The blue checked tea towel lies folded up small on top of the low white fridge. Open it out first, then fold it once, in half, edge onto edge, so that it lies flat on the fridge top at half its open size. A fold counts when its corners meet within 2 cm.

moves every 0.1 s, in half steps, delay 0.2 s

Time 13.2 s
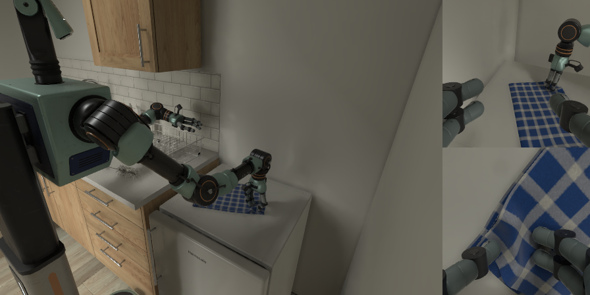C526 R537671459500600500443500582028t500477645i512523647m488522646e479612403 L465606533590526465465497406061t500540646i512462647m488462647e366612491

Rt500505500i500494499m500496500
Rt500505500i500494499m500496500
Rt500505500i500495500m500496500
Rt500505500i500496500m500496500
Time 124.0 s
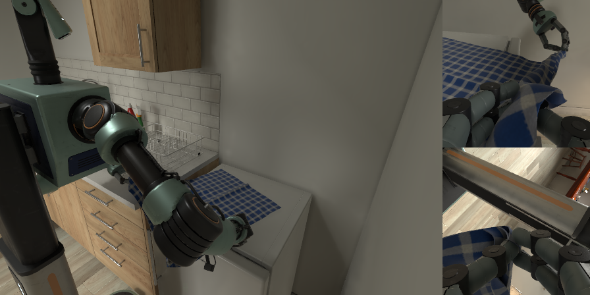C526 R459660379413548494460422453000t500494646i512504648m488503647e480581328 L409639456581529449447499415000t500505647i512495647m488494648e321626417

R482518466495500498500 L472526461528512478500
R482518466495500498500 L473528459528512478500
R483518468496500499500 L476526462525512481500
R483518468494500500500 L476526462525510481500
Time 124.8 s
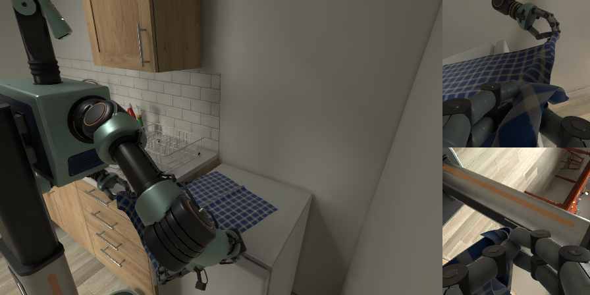C526 R454666368413549492459420457000t500494646i512504648m488503647e477581325 L401648443581526447441536428000t500505646i512495647m488494648e313618407

R500498500499500498500
hold
hold
hold
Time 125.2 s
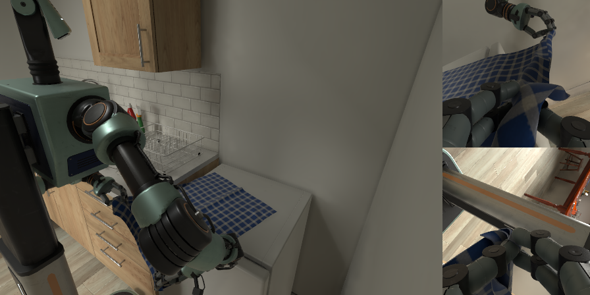C526 R452668365413549491458419459000t500494646i512504648m488503647e476581324 L398651439580525446441544433000t500505646i512495647m488494648e312617405

hold
R499500503
hold
hold
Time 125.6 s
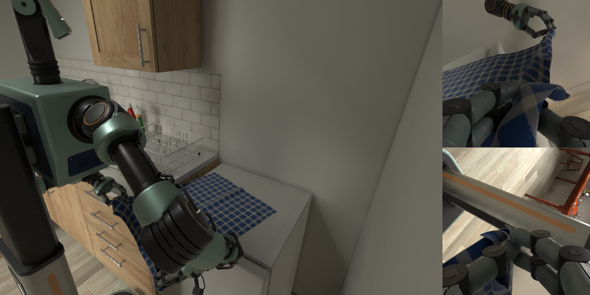C526 R452668365414550491458419460000t500494646i512504648m488503647e476580324 L399651439580525446441544433000t500505646i512495647m488494648e312617405

hold
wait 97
R510468518503498508500 L508480516492502503500
R523436536503498516500 L517460530482502504500
R530422545505496520500 L524452538480504505500
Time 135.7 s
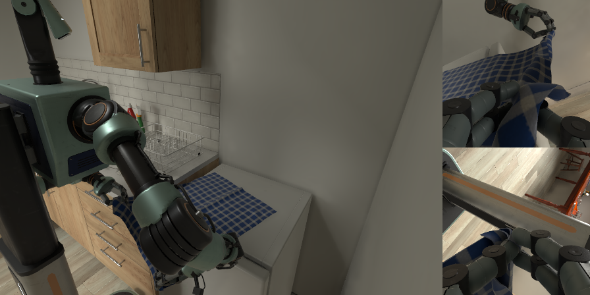C526 R452669365414550491458419460000t500494646i512504648m488503647e476581324 L399651439580525446441544433000t500505646i512495647m488494648e312617405

R530422545507496521500 L524452540481504507500
R530422545510498522500 L524450540481504507500
R528424543510502524500 L523450536483504506500
R527426541512504523500 L523448536484504508500
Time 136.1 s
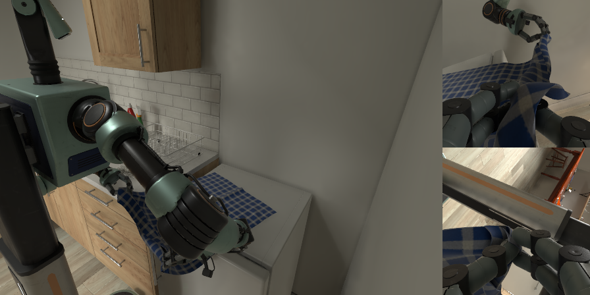C526 R458654373408539490469416455000t500494646i512504648m488503647e483576329 L403642446578521441438533429000t500505646i512495647m488494648e316623413

R527430541514506523500 L524448538486504507500
R528430543517508524500 L526448540485502505500
R527430548519512523500 L526446540485502505500
R526432552520514521500 L526444540487502505500
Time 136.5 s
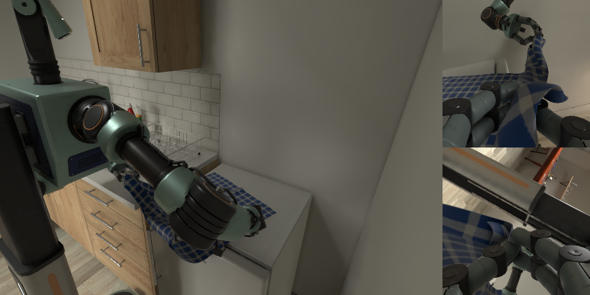C526 R464640381404527494480416449000t500494646i512504648m488503647e487576332 L408633452575518437434522428000t500505646i512495647m488494648e324628423

R525438553521516518500 L526448540487502505500
R525436555522518516500 L527446541489502504500
R527434554522516514500 L527446541490502501500
R532430555522514509500 L530442543490502501500
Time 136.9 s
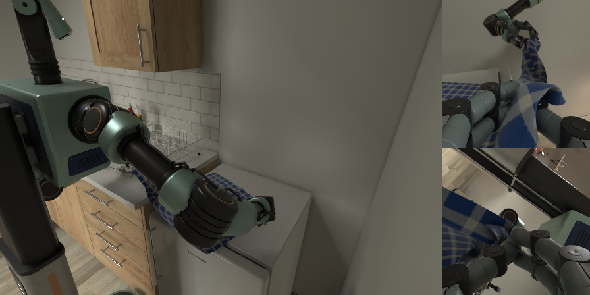C526 R471624393401510506488423438000t500494646i512504648m488503647e488578335 L415620462573514433432511428000t500505646i512495647m488494648e332632435

R532430555525510504500 L531442542490502501500
R533430554524508496500 L531440542491500499500
R535430552522506490500 L533440541492500496500
R538426550521506487500 L534438543494500496500
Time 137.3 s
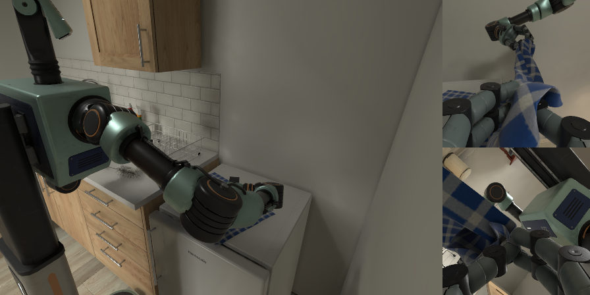C526 R478610405401502517486433427000t500494646i512504648m488503647e490578338 L422608471571511431430504428000t500505646i512495647m488494648e342632449

R542424547520506485500 L535438545494498496500
R543422544518508483500 L535440545495498498500
R543420540516510484500 L537438546494498496500
R541420534514512485500 L540438541496496495500
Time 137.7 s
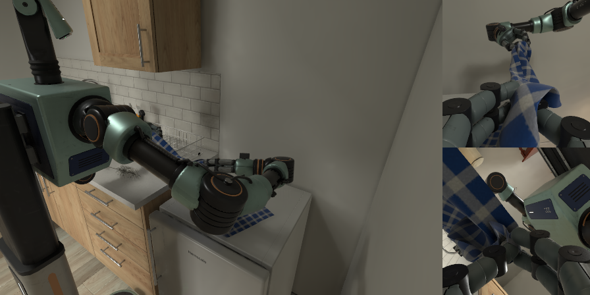C526 R487595416403509521477447418000t500494646i512504648m488503647e494577343 L430596480572506430430502428000t500505646i512495647m488494648e350630461

R542420530514514485500 L541438539496496495500
R543420527512516481500 L542438536496496493500
R545422525510518480500 L543438534496496493500
R544422523507520477500 L547436532495494491500
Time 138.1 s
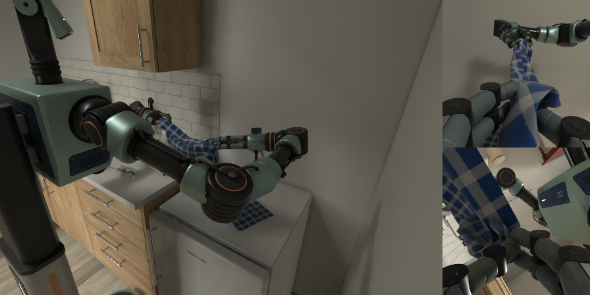C526 R497579424406518530465459416000t500494645i512504648m488504647e498576349 L439583489573502431431502427000t500505646i512495647m488494648e360624473

R543426519505522477500 L548436530495494491500
R546424518505526477500 L548434530496494489500
R548426517505528479500 L550434527495494487500
R548428517507532483500 L551434527494494487500
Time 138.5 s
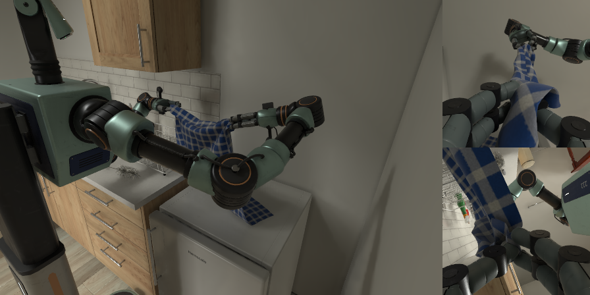C526 R508563430416531544447471420000t500494645i512504648m488504647e501572354 L450570496575495434434503425000t500505646i512495647m488494648e369616480

R547432520508534487500 L549438525494492487500
R539444516507528489500 L539448521495494487500
R528458514508522493500 L529462516496494489500
R523466511507520496500 L524468515497494491500
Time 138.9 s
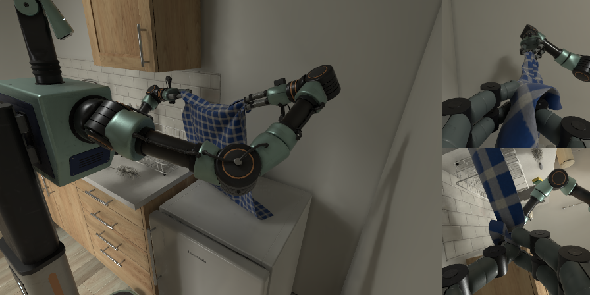C526 R520548434433539563428482433000t500495645i512504648m488504647e504568358 L461556502576486437437505423000t500505646i512496647m488494648e377608486

R523466511507520496500 L524468513495494491500
R521466512509518497500 L524468513495496491500
R522468514509518497500 L524470515495494491500
R524470513508518497500 L522470516496494489500
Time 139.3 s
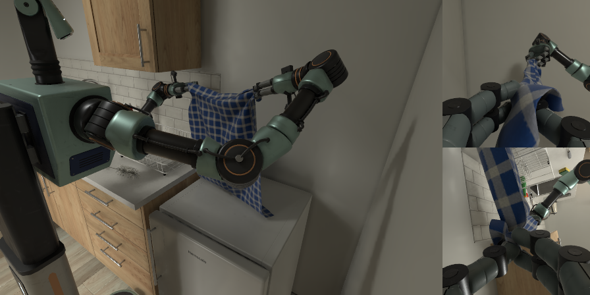C526 R527541437445539574418488445000t500495645i512504648m488504647e505565360 L468549506577478440440508420000t500505646i512496647m488494648e381603488

R527466516509520497500 L525468517496494489500
R534456524516524497500 L534458524493490486500
R542446530520528497500 L542450530489488480500
R539450529521524499500 L538454529488486483500
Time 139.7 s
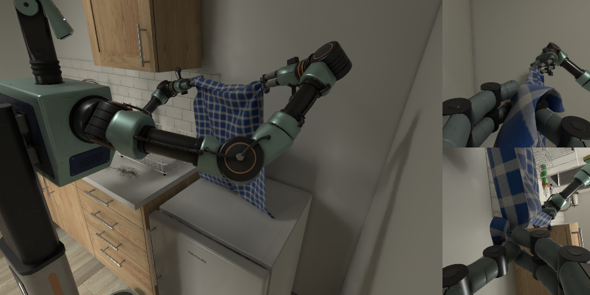C526 R533534441456535583411493455000t500495645i512504648m488504647e505564362 L474542509577471444444509418000t500505646i512496647m488494648e384598489

R531460523516518499500 L527466524489488487500
R525466519515516499500 L522470520492490490500
R524466521515516499500 L522470522492488490500
R532462531519518500500 L531466529490482489500
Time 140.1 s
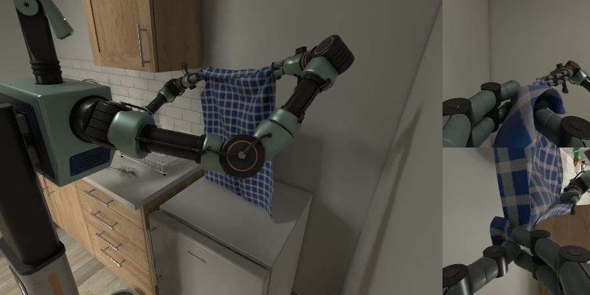C526 R543525447471524593404499470000t500495645i512504648m488504647e506564366 L483533516578458453452508413000t500505646i512496647m488494648e387592491

R545458544523522500500 L542462541487478487500
R549466555522522503500 L546466548489472491500
R547480562518520504500 L546474554492468496500
R544490567516520505500 L545482556494464500500
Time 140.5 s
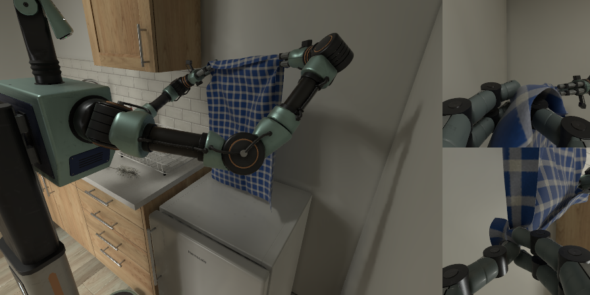C526 R551517454484511598401502483000t500495645i512504648m488504647e507564372 L491526522578449465463506407000t500505646i512496647m488494648e390586492

R540494567516518503500 L540486556493464504500
R530496555511516502500 L531490547494470508500
R523496543510514503500 L522492539496476508500
R521496535507512502500 L516494535496478508500
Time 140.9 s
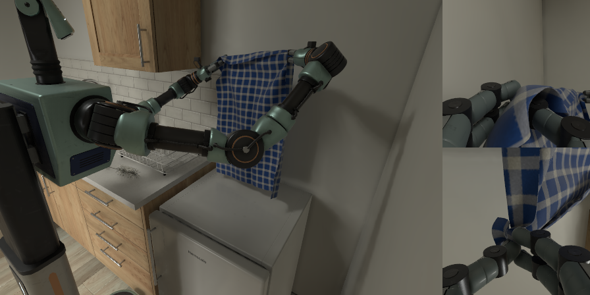C526 R561514466495500600400501495000t500495645i512504648m488504647e508566385 L500523533583447485483501402000t500505646i512496647m488494648e393577493

R521498535507512502500 L515496533496478508500
R519498538507512502500 L515496533496478508500
R520498540508512504500 L514498533495478510500
R520496540508512504500 L513498532495478510500
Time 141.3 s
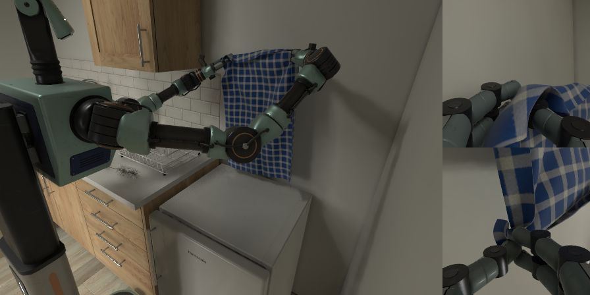C526 R568514477506493600400499505000t500495645i512505649m488504647e507567392 L507522543588452503502498400000t500505646i512496647m488494648e395571494

R518498534507512502500 L510496528497478510500
R511498520504508501500 L504496518498486507500
hold
hold
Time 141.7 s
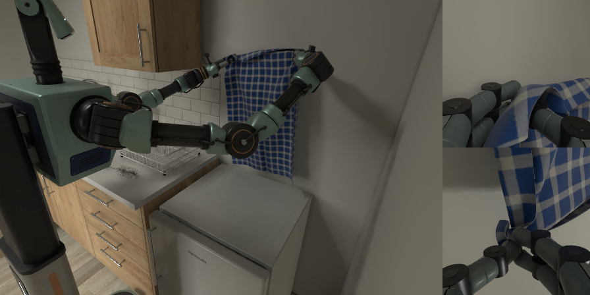C526 R573514485514488598401496513000t500495645i512505649m488504647e506567399 L512522551589458518518496402000t500505646i512496647m488494648e396565494

hold
hold
R495496498
hold
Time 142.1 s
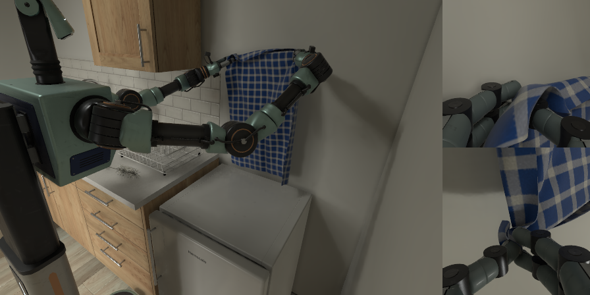C526 R574514486515487598401496515000t500495645i512505649m488504647e506566400 L513522552589460520520496402000t500505646i512496647m488494648e397563494

hold
hold
hold
hold
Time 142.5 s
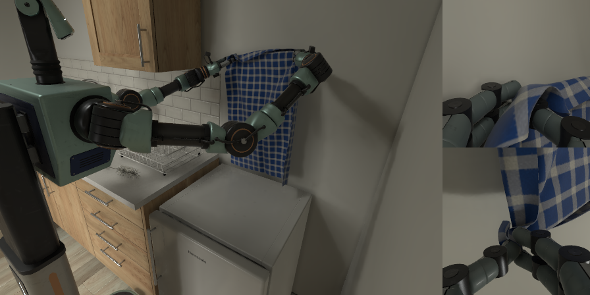C526 R574514486515487598401496515000t500495645i512505649m488504647e506566401 L513522552589460520520496402000t500505646i512496647m488494648e397563494

hold
hold
hold
hold
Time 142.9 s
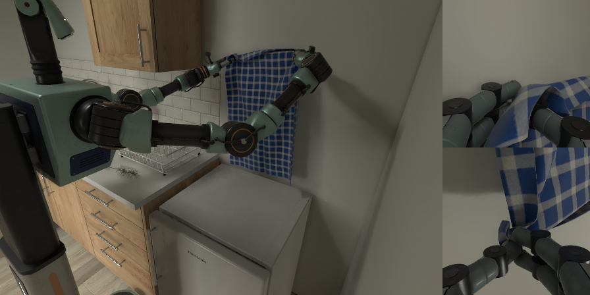C526 R574514486515487598401496515000t500495645i512505649m488504647e506566401 L513522552589460520520496402000t500505646i512496647m488494648e397563494

hold
hold
hold
hold
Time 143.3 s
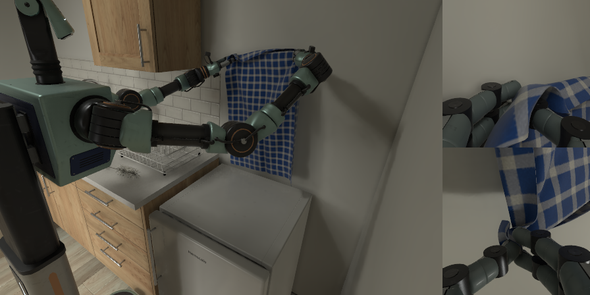C526 R574514486515487598401496515000t500495645i512505649m488504647e506566401 L513522552589460520520496402000t500505646i512496647m488494648e397563494

hold
hold
hold
hold
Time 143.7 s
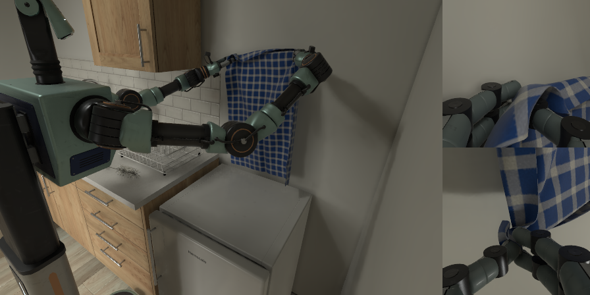C526 R574514486515487598401496515000t500495645i512505649m488504647e506566401 L513522552589460520520496402000t500505646i512496647m488494648e397563494

hold
hold
hold
hold
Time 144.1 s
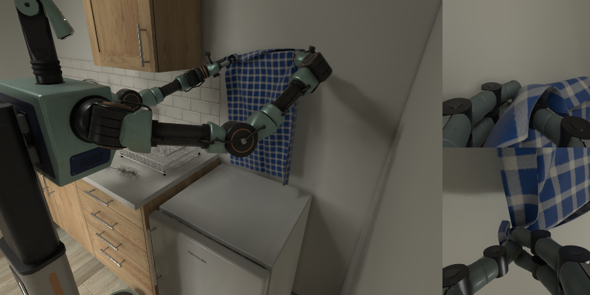C526 R574514486515487598401496515000t500495645i512505649m488504647e506566401 L513522552589460520520496402000t500505646i512496647m488494648e397563494

hold
hold
hold
hold
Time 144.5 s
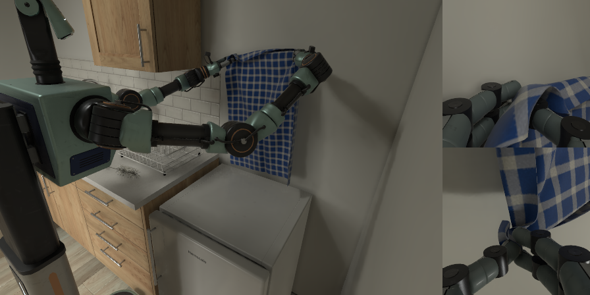C526 R574514486515487598401496515000t500495645i512505649m488504647e506566401 L513522552589460520520496402000t500505646i512496647m488494648e397563494

hold
hold
hold
hold
hold
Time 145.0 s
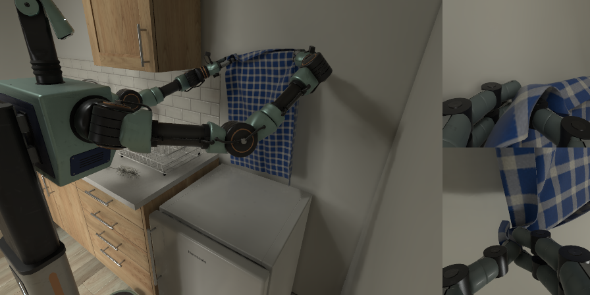C526 R574514486515487598401496515000t500495645i512505649m488504647e506566401 L513522552589460520520496402000t500505646i512496647m488494648e397563494

hold
hold
hold
hold
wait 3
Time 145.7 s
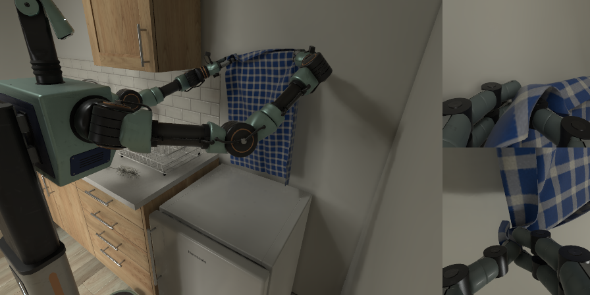C526 R574514486515487598401496515000t500495645i512505649m488504647e506566401 L513522552589460520520496402000t500505646i512496647m488494648e397563494

R491504480496498499500 L488506485500508500500
R488512464493494498500 L486514473503516501500
R484516455490492497500 L485520467505520502500
R485518457490490497500 L485516467505520502500
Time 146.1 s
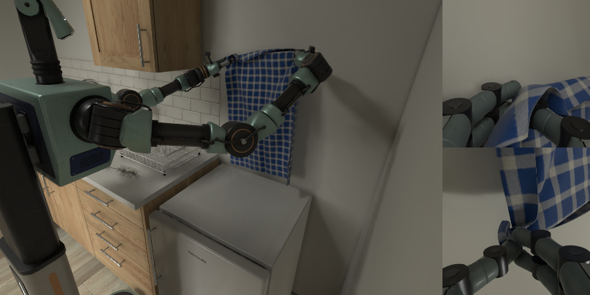C526 R574515486515489598401496514000t500495645i512505649m488504647e506567400 L512522551590460518518496402000t500505646i512496647m488494648e396564494

R484518459490490497500 L485520469505520502500
R485520463490490497500 L485522469505522502500
R485522463490490497500 L483524470504522505500
R486522465491490499500 L483522470504520505500
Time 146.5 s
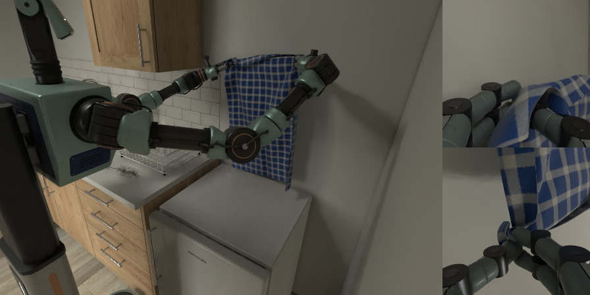C526 R572519477508495600400499508000t500495645i512505649m488504647e507568392 L511527545592461505505500400000t500505646i512496647m488494648e395568495

R486522465491492499500 L485524467504520505500
R486524465489492499500 L484526465504522505500
R486526467489492498500 L485526467504520507500
R486526467490492497500 L483526470503520508500
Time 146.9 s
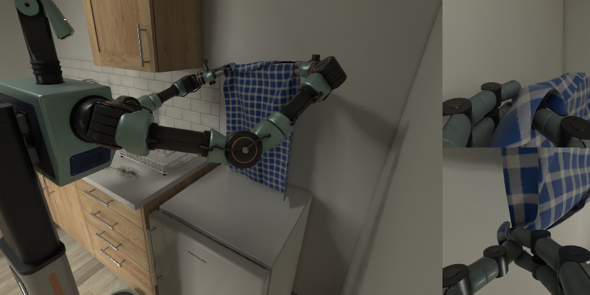C526 R570524471502501600400500502000t500495645i512505649m488504647e507568386 L510532539593464492492502400000t500505646i512496647m488494648e394571496

R485526467491492499500 L481528470503520508500
R485526469489492499500 L481528469503520508500t500475485
R484528472489490499500 L481526469503518508500
R481530469489490499500 L479530469505520509500
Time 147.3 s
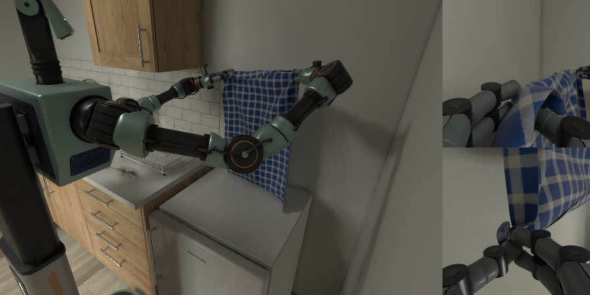C526 R567531463496509600400501496000t500495645i512505649m488504647e507569380 L507539532592470475475504403000t500504646i512496647m488494647e393573496

R474538462485488499500 L471540464506526511500
R465548453482484498500 L461550454506532513500
R460554450480480496500 L455554450507532514500
R458556451478478497500 L454556452507532514500
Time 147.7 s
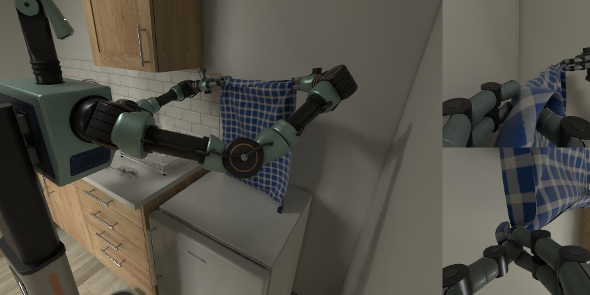C526 R564538457489518598401501489000t500495645i512504648m488504647e507569374 L504547525589477461460504408000t500504646i512496647m488494647e392575497

R456556452478478499500 L452558453506532513500
R455556456479480501500 L453558457506530513500
R454556459477478501500 L453556457506530511500
R452556459477476501500 L450558458505530509500
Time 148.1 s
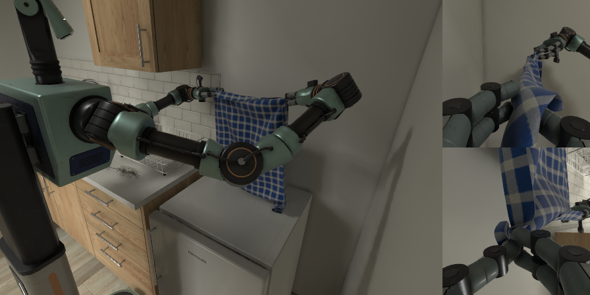C526 R556551446476533591403499474000t500495645i512504648m488504647e505569365 L495560515579488440440504420000t500504646i512495647m488494648e389580497

R451558462480476505500 L448558461505528509500
R449560463481476507500 L449560463504526507500
R449560463482476508500 L449558463504526505500
R449564463483474512500 L449562463503524503500
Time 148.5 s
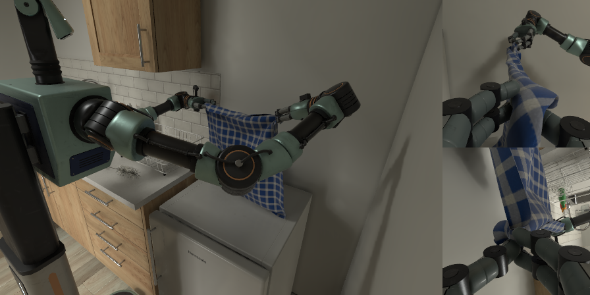C526 R546564438461545580409492460000t500495645i512504648m488504647e503570359 L485573506566496425425501434000t500503646i512495647m488494647e388585496

R450564464486476515500 L451562462501522504500
R452566466487478517500 L453562463501522504500
R452566466489482518500 L455562462499520503500
R452566466490482520500 L455564462494518502500
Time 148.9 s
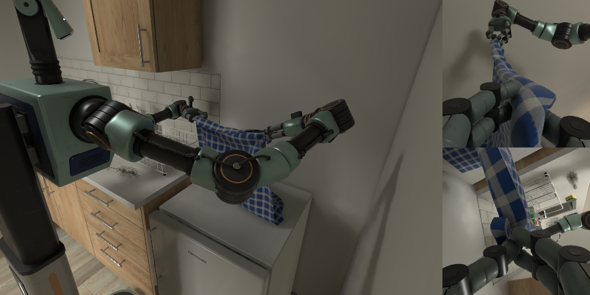C526 R536578431444549566418479446000t500495645i512504648m488504647e502571355 L475586499552499415415500448000t500503646i512495648m488494647e386591493

R450564460491484522500 L453564463492514503500
R450560460491486522500 L457562466492512503500
R467536473494492515500 L472538480496508501500
R486510490498496505500 L487512492
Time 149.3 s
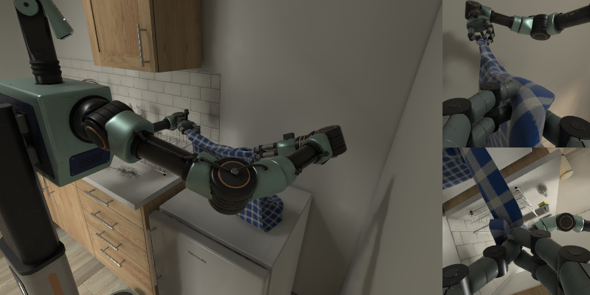C526 R528590424431545556428466439000t500495645i512504648m488504647e499574351 L467598492542498409409497458000t500503646i512495648m488494647e383599489

hold
hold
hold
hold
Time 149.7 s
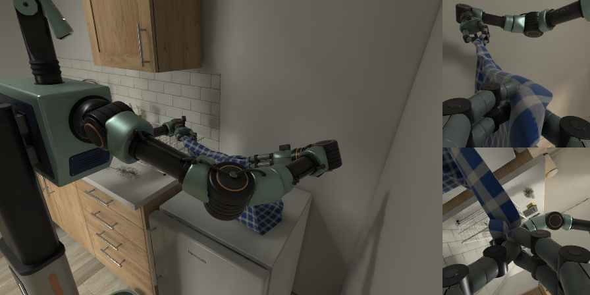C526 R523597420424540551435457437000t500495645i512504648m488504647e498576350 L462605488538496408408495462000t500503646i512495648m488494647e382601488

R492496496
R492496494 L495496498
L495496498
hold
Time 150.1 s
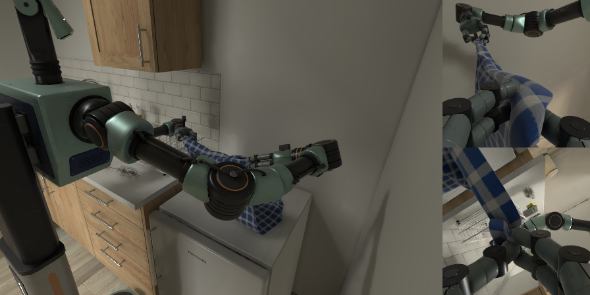C526 R523597420424540551435457437000t500495645i512504648m488504647e498576349 L462605488538496408408495462000t500503646i512495648m488494647e382601488

hold
hold
hold
hold
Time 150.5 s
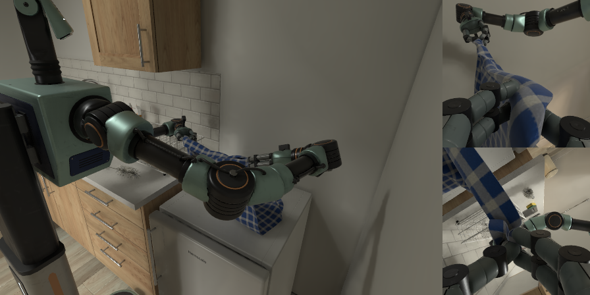C526 R523597420424540551435457437000t500495645i512504648m488504647e498575349 L462605488538496408408495462000t500503646i512495648m488494647e382602487

hold
hold
hold
hold
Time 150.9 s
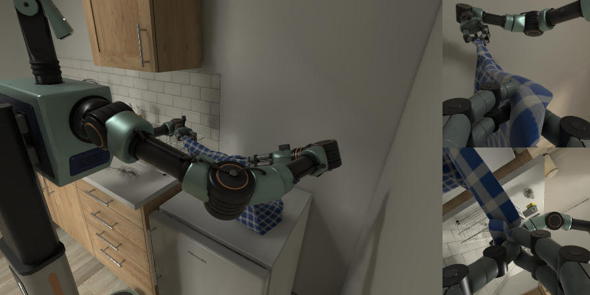C526 R523597420424540551435457437000t500495645i512504648m488504647e498575349 L462605488538496408408495462000t500503646i512495648m488494647e382602487

hold
hold
hold
hold
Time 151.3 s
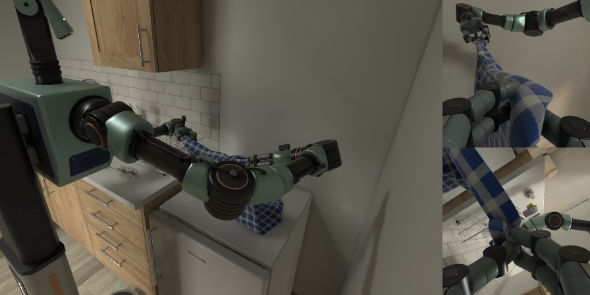C526 R523597420424540551435457437000t500495645i512504648m488504647e498575349 L462605488538496408408495462000t500503646i512495648m488494647e382602487

hold
hold
hold
hold
hold
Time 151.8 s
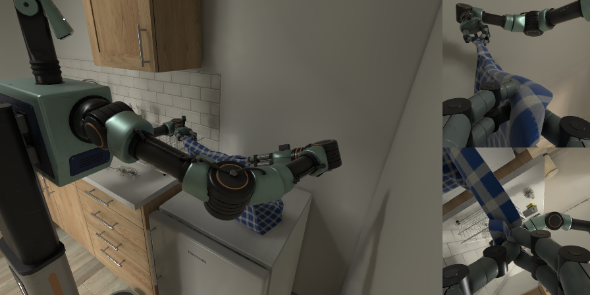C526 R523597420424540551435457437000t500495645i512504648m488504647e498575349 L462605488538496408408495462000t500503646i512495648m488494647e382602487

hold
hold
hold
hold
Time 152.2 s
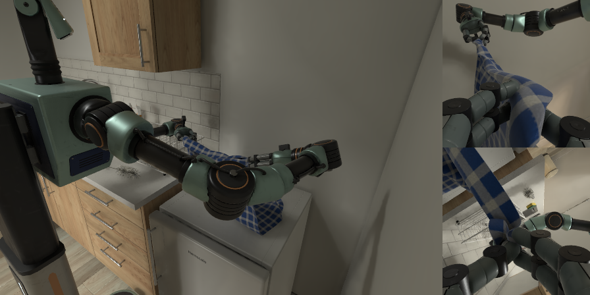C526 R523597420424540551435457437000t500495645i512504648m488504647e498575349 L462605488538496408408495462000t500503646i512495648m488494647e382602487

hold
hold
hold
hold
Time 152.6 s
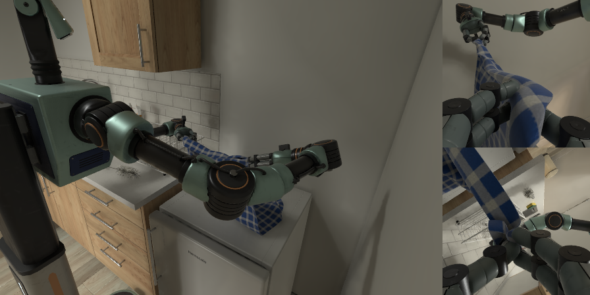C526 R523597420424540551435457437000t500495645i512504648m488504647e498575349 L462605488538496408408495462000t500503646i512495648m488494647e382602487

hold
hold
hold
hold
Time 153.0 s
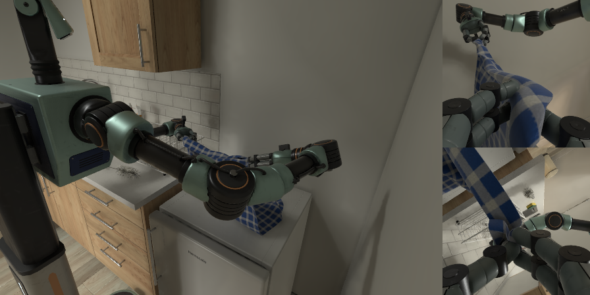C526 R523597420424540551435457437000t500495645i512504648m488504647e498575349 L462605488538496408408495462000t500503646i512495648m488494647e382602487

hold
hold
hold
hold
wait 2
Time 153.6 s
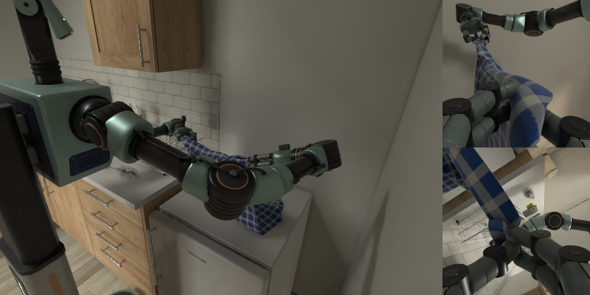C526 R523597420424540551435457437000t500495645i512504648m488504647e498575349 L462605488538496408408495462000t500503646i512495648m488494647e382602487

hold
hold
hold
hold
hold
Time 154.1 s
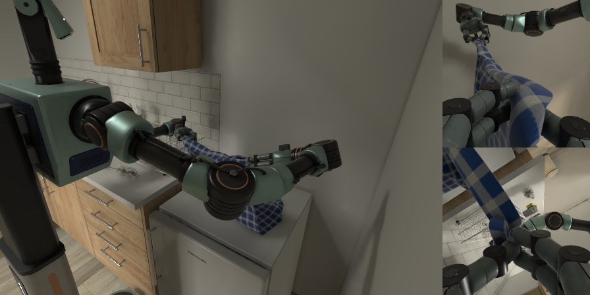C526 R523597420424540551435457437000t500495645i512504648m488504647e498575349 L462605488538496408408495462000t500503646i512495648m488494647e382602487

hold
hold
hold
hold
